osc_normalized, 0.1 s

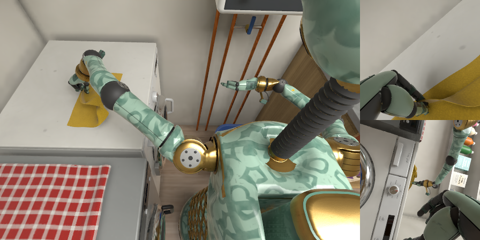R 469 9 859, 64 64 -42, -52 77 38, 28, tips 13 11 104, 13 68 106, 5 37 62. L 395 585 874, 11 -1 -99, 7 -100 2, 0, tips 9 -37 105, 14 -45 106, 5 -38 53. Camera -115 217 1439, 56 -1 -83, 1 -100 2

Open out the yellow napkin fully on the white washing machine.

[0.000, 0.000, 0.000, 0.000, 0.000, 0.000, 0.29, 0.000, 0.000, 0.000, 0.000, 0.000, 0.000, 0.000, 0.000, 0.000, -0.002, 0.011, -0.006, -0.033, -0.087, 0.002, 1.00, 0.000, 0.000, 0.000, 0.000, 0.000, 0.000, 0.000, 0.000, 0.000]
